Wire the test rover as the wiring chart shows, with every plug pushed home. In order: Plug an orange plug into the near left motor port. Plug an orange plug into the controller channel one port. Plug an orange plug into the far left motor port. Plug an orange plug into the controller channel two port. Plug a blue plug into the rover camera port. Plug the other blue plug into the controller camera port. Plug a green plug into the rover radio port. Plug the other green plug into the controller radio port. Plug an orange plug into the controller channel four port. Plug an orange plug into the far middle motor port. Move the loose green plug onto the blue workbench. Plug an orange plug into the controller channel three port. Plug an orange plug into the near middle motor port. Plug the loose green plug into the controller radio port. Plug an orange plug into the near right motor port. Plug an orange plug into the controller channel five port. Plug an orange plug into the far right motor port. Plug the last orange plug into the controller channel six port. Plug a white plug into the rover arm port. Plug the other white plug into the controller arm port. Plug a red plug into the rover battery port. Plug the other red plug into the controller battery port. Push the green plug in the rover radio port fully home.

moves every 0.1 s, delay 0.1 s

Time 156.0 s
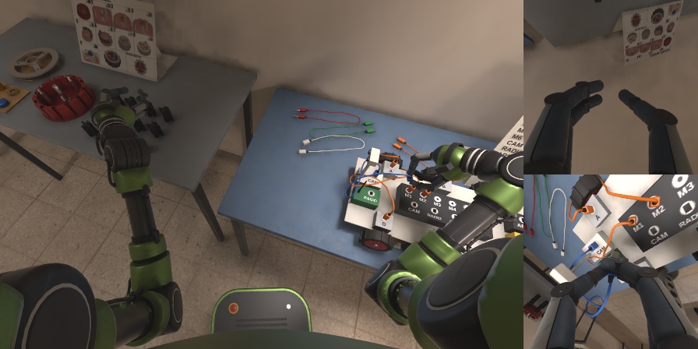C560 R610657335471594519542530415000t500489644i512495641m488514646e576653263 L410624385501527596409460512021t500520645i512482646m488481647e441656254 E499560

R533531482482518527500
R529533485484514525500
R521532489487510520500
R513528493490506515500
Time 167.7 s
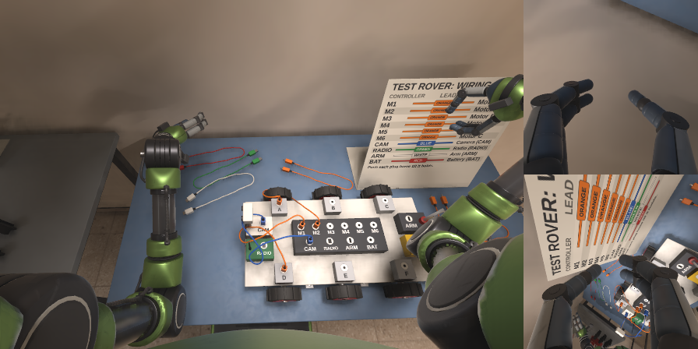C560 R622621360476589538541545421025t500478645i512520647m488520646e596639283 L447652384535537586414550514050t500534645i512467646m488467647e443656254 E499560

L528522501478493467500
L528522501476493468500
L528521501475492469500
L529521500473492470500
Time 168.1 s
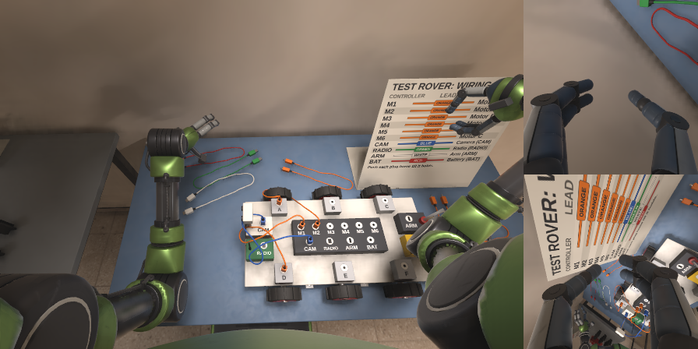C560 R622621360476589538541545421025t500478645i512520647m488520646e596639283 L457660384544543579439578491050t500534645i512467646m488467647e443655261 E499560

L530521499472492471500
L531521499471492472500
L532522500470492473500
L532524500470491474500
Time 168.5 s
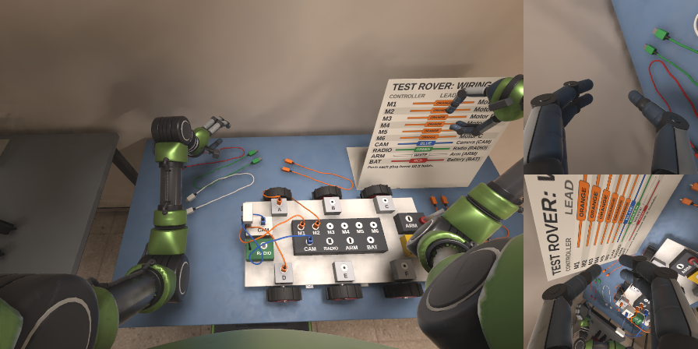C560 R622621360476589538541545421025t500478645i512520647m488520646e596639283 L467667384552550569468586461050t500534645i512467646m488467647e443653270 E499560

L532525500470491475500
L533527500470489476500
L534529500469488476500
L534532500469487477500
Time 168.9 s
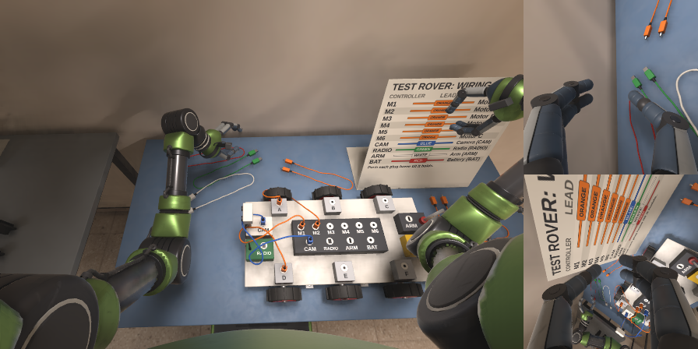C560 R622621360476589538541545421025t500478645i512520647m488520646e596639283 L479676384559556557497573431050t500534645i512467646m488467647e444650279 E499560

L532535500469486479500
L527536499471488483500
L522535499474490488500
L513528499480494493500
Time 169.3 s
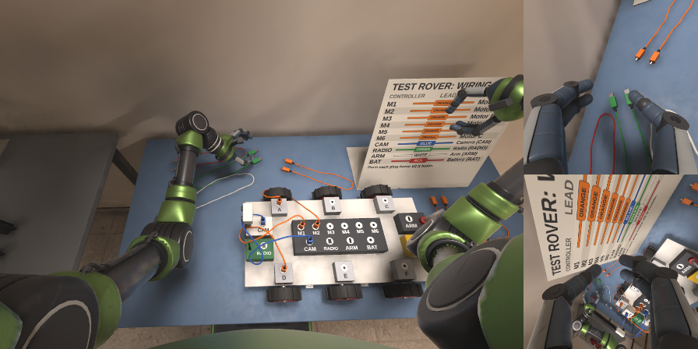C560 R622621360476589538541545421025t500478645i512520647m488520646e596639282 L489687384565560547522543413050t500534645i512467646m488467647e445647286 E499560

L507520498487497497500
L502511498493499499500
L500505498
L499502499
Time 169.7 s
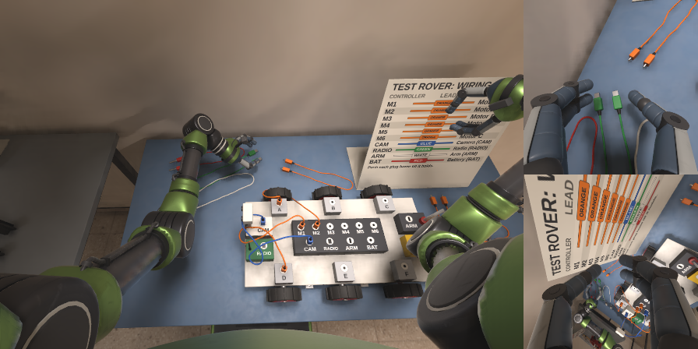C560 R622621359476589538541545421025t500478645i512520647m488520646e596639282 L492694384566564540527529408050t500534645i512467646m488467647e446643292 E499560

hold
hold
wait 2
L499506498t500492500i500508500m500508500
L498513498500501500500t500497500i500502500m500502500
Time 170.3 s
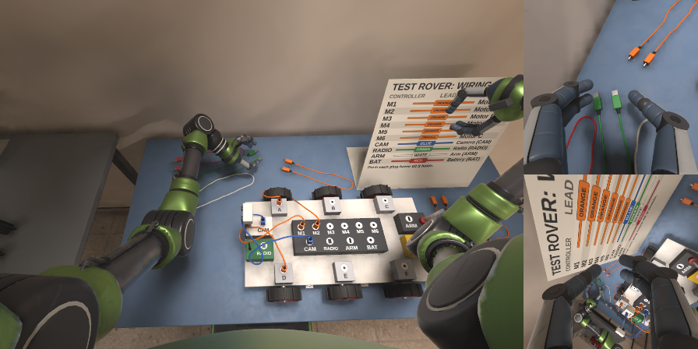C560 R622621359476589538541545421025t500478645i512520647m488520646e596639282 L492695384566564539527528408049t500534645i512467646m488467647e446643292 E499560

L498521497t500488497i500509498m500509498
L497525498501502500500t500495500i500505500m500505500
L498525498
L499523499t500498501i500503501m500503501
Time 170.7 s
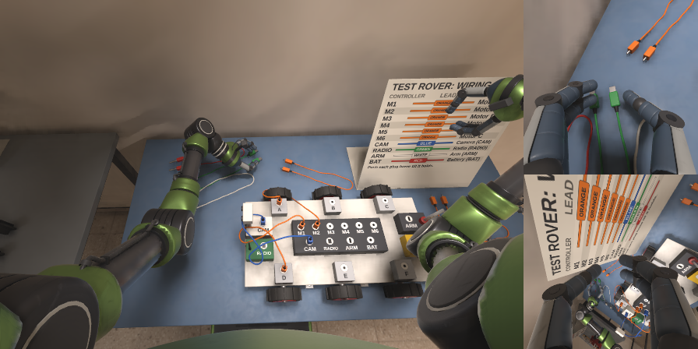C560 R622621359476589538541545421025t500478645i512520647m488520646e596639282 L492700384566564539526528408033t500525644i512475646m488474646e446642293 E499560

L499518499t500498500i500501500m500502500
L499513498t500487496i500510497m500510497
L498508498t500499500i500502500m500502500
L498505499t500494498i500505499m500505499
